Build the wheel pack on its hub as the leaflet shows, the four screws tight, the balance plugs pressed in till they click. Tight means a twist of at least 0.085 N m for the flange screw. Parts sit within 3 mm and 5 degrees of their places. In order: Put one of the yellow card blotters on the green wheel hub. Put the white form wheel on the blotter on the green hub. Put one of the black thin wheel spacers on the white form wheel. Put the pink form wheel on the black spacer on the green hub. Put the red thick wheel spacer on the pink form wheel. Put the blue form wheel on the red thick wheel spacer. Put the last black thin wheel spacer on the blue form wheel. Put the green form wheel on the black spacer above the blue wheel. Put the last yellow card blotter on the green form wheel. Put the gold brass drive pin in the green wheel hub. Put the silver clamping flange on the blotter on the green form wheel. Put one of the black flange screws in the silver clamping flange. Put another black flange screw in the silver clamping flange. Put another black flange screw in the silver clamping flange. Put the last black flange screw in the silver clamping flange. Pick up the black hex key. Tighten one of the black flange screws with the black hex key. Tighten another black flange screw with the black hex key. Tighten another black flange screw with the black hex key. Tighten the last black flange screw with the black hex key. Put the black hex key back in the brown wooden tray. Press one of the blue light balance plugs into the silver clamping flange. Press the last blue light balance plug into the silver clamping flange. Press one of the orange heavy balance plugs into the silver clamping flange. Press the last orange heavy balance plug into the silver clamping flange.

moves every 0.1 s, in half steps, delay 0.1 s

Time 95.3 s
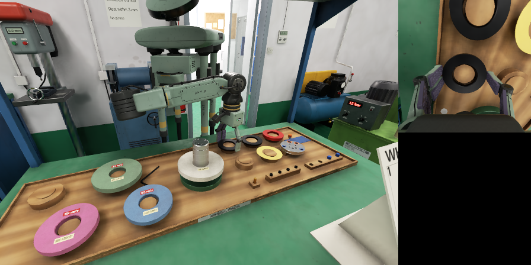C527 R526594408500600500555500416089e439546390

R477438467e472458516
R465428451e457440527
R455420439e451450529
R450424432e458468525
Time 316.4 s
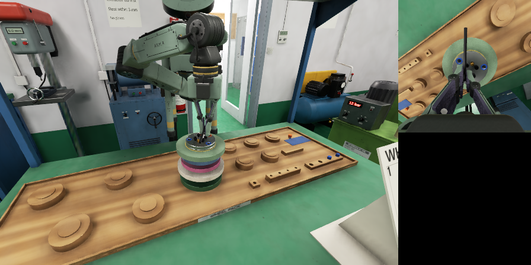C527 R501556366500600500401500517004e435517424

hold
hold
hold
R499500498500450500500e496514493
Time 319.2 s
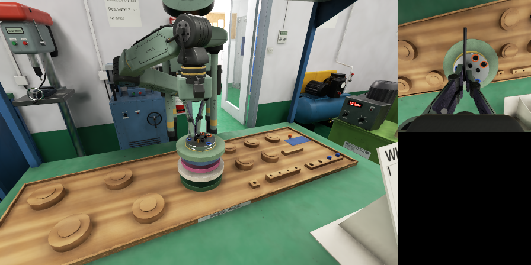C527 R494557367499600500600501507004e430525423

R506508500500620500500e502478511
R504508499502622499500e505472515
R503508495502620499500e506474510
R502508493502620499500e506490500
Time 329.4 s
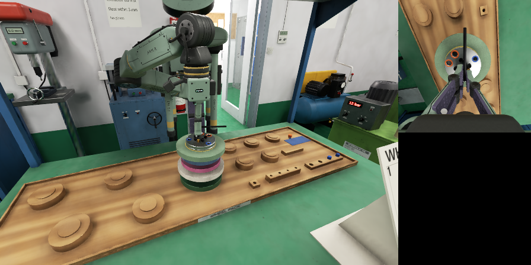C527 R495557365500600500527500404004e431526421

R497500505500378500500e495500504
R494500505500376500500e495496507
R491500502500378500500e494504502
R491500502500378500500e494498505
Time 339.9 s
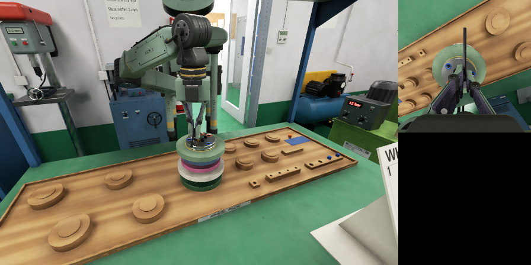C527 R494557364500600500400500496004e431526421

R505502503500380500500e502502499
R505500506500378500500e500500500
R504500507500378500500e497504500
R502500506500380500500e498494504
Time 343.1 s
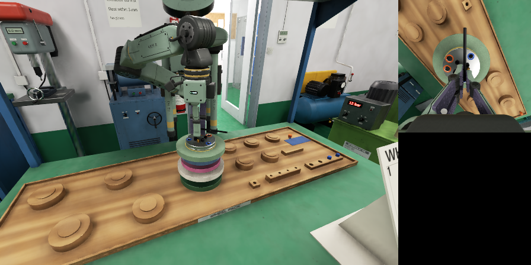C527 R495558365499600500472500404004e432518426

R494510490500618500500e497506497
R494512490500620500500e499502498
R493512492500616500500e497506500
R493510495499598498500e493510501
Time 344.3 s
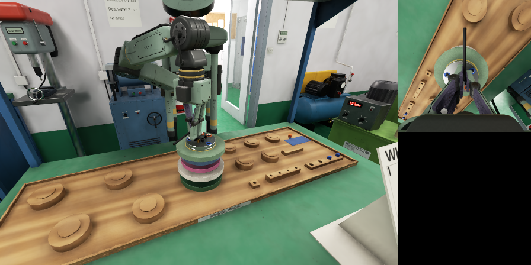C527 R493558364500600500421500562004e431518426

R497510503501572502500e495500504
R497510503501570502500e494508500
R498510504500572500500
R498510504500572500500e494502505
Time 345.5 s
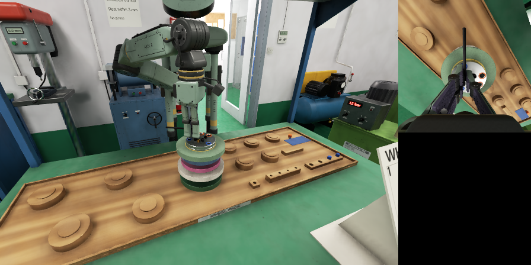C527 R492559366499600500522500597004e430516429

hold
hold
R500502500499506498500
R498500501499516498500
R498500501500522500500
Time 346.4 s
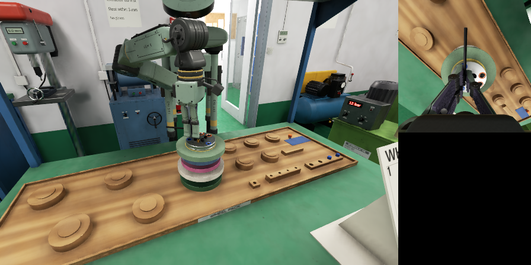C527 R492559366500600500532500595004e430516429

R502488499
R502488499
R500488500
R498490501
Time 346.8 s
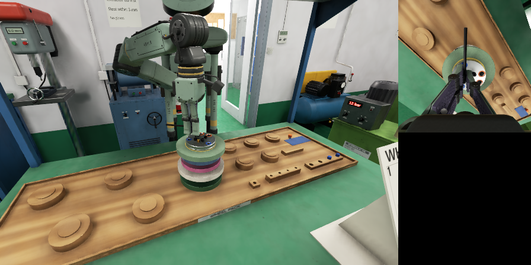C527 R492556366500600500532500595004e431516429

hold
hold
hold
R502500499500452500500e496514493
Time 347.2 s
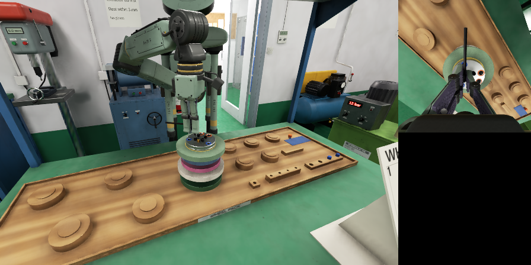C527 R492555366500600500532500595004e431515429

R503500497500404500500
R503502497500382500500e496538477
R504502499500382500500
R507500499498382501500
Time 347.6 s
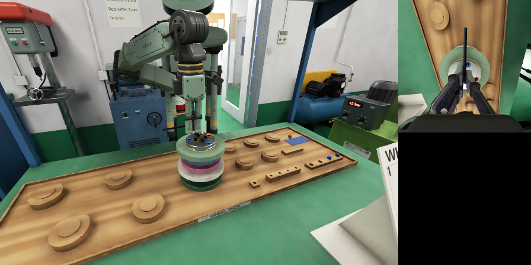C527 R492555366500600500466500594004e430520426

R508502501498382501500e503534479
R508502501501380502500e505504493
R508502503501384502500e505500496
R510500505500382500500e503492503
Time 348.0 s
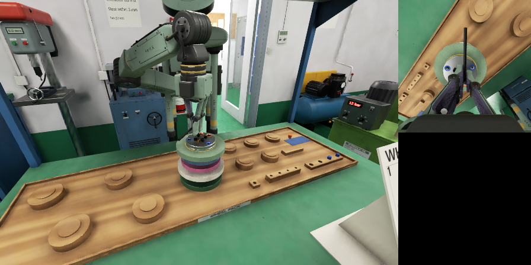C527 R494555366500600500406500535004e431526422

R510502505500380500500e502502499
R509500508500380500500e501496502
R511500509500382500500e502504496
R508500509500384500500e500494503
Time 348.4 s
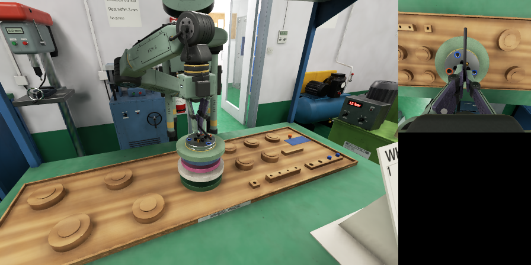C527 R496556367500600500413500451004e431526422

R506500510500382500500e498500501
R505500512500380500500e497496505
R505500512500382500500e497500503
R503500513500380500500e495496507
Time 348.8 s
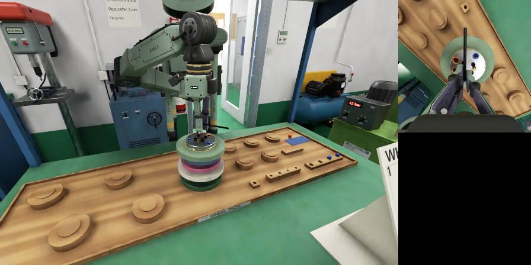C527 R497556369500600500482500402004e431525422

R500500513500384500500e494504502
R498500510500384500500e494500505
R498500507500380500500e494506502
R495500504500382500500e495500504
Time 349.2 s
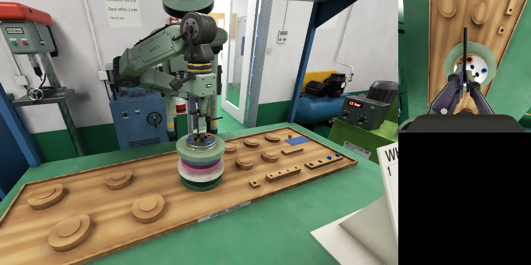C527 R497556372500600500563500422004e430525423

R494500502500380500500e494504502
R491500502500382500500e495496507
R493502501500382500500e496506501
R494500500498382501500e497500503
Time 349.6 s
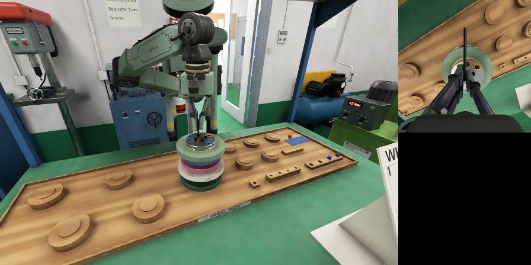C527 R496556372500600500600500499004e429526424

R496502498498390501500e499506498
R496508498500432500500
R499512498500482500500
R502510499500544500500e498488507
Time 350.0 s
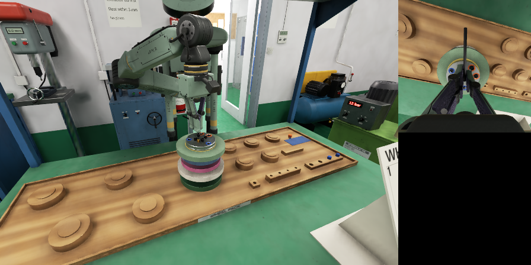C527 R495557372500600500582500558004e428528424

R506508500500590500500e500470516
R508508501502612499500
R508508501502618499500
R507508499502620499500e506466516
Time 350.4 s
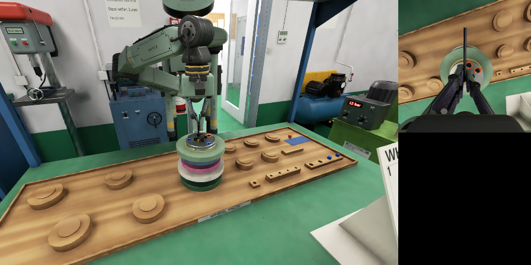C527 R496557372500600499600500497004e428523426

R506506498502618499500e507468515
R505506496502618499500e505488503
R503506495502618499500e503502495
R503506492502620499500e505500496
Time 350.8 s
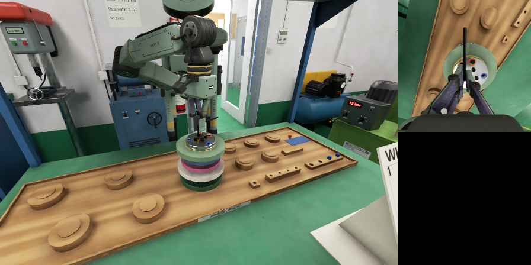C527 R497557372500600500563500422004e430517428

R502506490500620500500e503506492
R502506490500620500500e503502495
R501506492500620500500e500506494
R499506493500620500500e500506497
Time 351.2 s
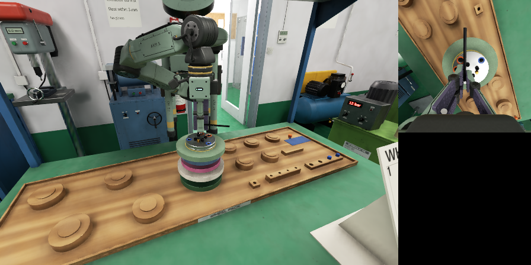C527 R498557370500600500483500402004e431518427

R498506494499620498500e497504500
R495506497499618498500e494502505
R492508497500620497500e494500505
R492508497502620499500e494508500
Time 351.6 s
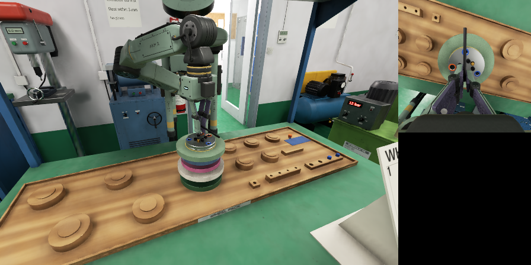C527 R497557370500600499414500450004e431518427

R493508498500618500500e497500503
R493508498500620500500e497502503
R493508501500622500500e495498507
R494508502500622500500e494506502
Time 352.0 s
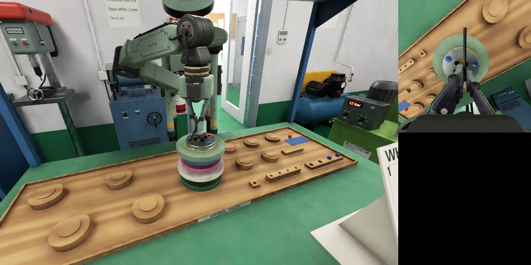C527 R495557369500600499406500533004e430518428

R494508502500618500500e494502505
R495506504500620500500e494504502
R497506503500618500500e494502502
R498506504500618500500
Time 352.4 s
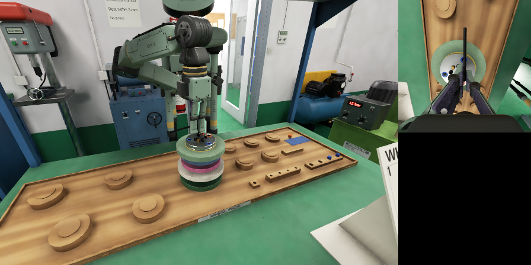C527 R495557370500600499463501593004e429518429

R500506506500614500500
R501504502500570500500e501490507
R502504499500528500500
hold
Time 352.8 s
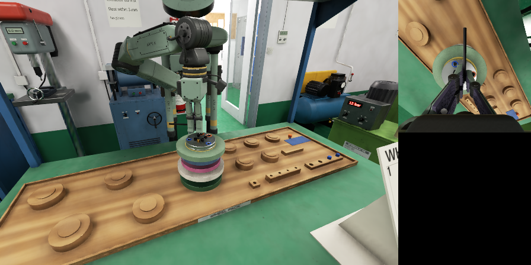C527 R494558371500600500525500597004e429515431

hold
R502494499499502498500
R502488499499494498500
R502488496499452498500
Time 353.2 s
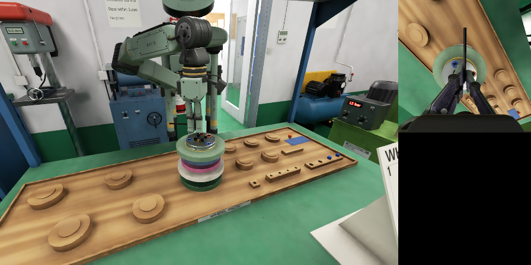C527 R494557371500600500525500597004e429515431

R499496493500406500500e497534479
R501500492500384500500
R502500493498380501500
R505500496498378501500e505540472
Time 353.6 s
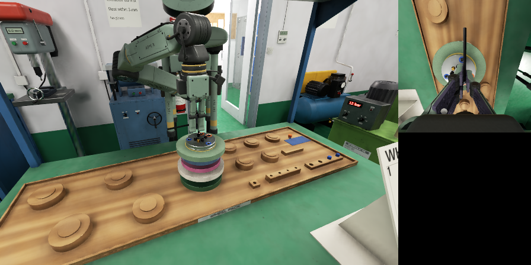C527 R494556370501600499460501591004e429521427

R505502496500378503500e508508488
R505502496500380503500e506504492
R507500499498378501500e506494498
R507500499500376500500e503504495
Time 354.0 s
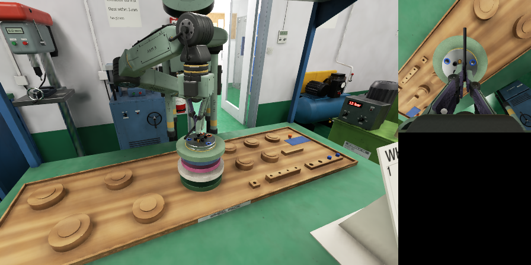C527 R495556369500600499403500525004e430526423

R507498502500378500500e504496499
R507500502500378500500e503504495
R505498503498378501500e503494500
R507500505500380500500e502500499
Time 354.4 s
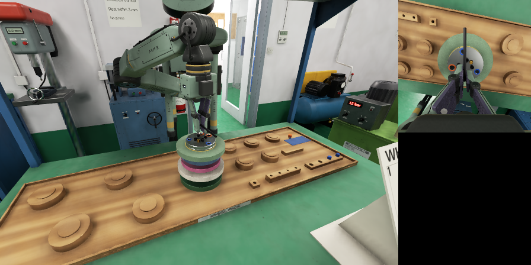C527 R497556370501600500420500440004e430526423

R505500506500378500500e500496503
R502502506500380500500e499506498
R499502508498378501500e495500504
R499502508498378501500e495502504
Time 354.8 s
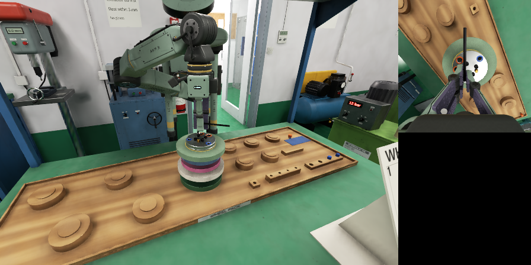C527 R498556371501600500497500400004e430526423

R498498507500380500500e495494507
R495500507500378500500e496504501
R494500505500378500500e494500505
R493500504500378500500e495498507
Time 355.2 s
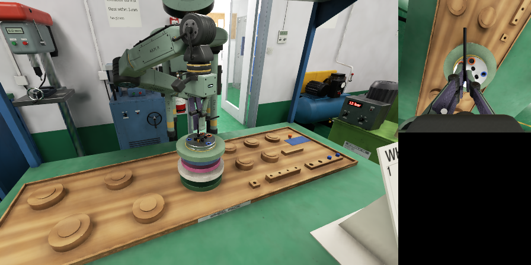C527 R497556372501600500576499435004e429526423

R494498502498378501500e497496505
R493500501498378501500e497496505
R493502498500388500500e496504501
R496506498500430500500
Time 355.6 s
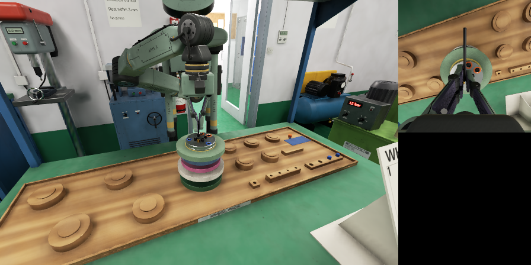C527 R496556372500600499598500518004e428525425

R499512498500480500500
R503510500500544500500e499486508
R506506500500594500500e503464519
R507506499501618502500
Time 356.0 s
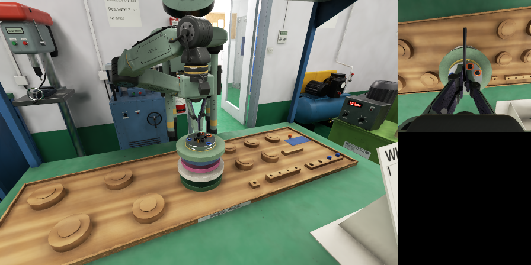C527 R496557372501600499599500516004e428526425

R506506498503620500500
R506506495502622499500
R506506495499622498500e504490502
R505506493500622500500e502502496
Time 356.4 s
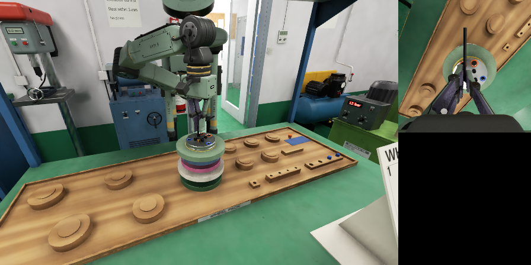C527 R497557372500600500576500435004e429519428

R503506492502624499500e505500496
R502508493502622499500e502504496
R502508493500624500500e502500499
R499508493500620500500e499506496
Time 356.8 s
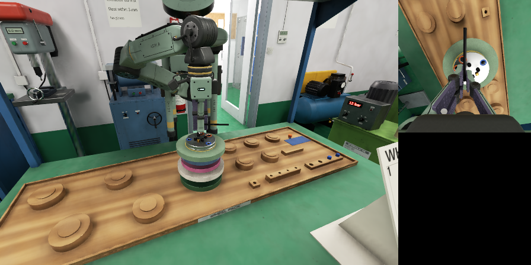C527 R497557371500600500496500400004e430518427

R499508493499620498500e498498501
R496508493499622498500e497504500
R495508494500622497500e496504501
R493508495502624499500e496506501
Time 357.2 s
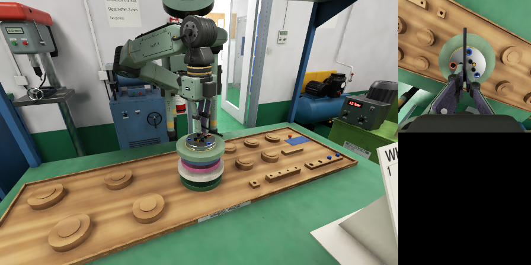C527 R497557370500600499421499438004e431518427

R495508497500624500500e496506501
R493508498500624500500e495502504
R493508498500622500500e494502505
R493508501500620500500e494498508
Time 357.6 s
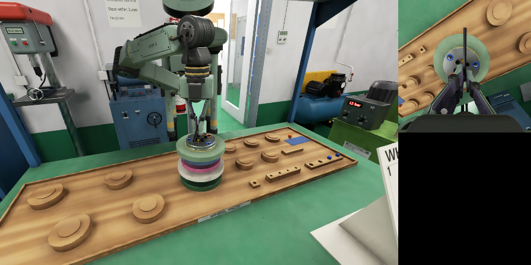C527 R496557369500600500403500524004e430518428

R494508502500620500500e491504505
R494508505500622500500e491500508
R494508505500624500500e494498508
R497508505500624500500e494502505
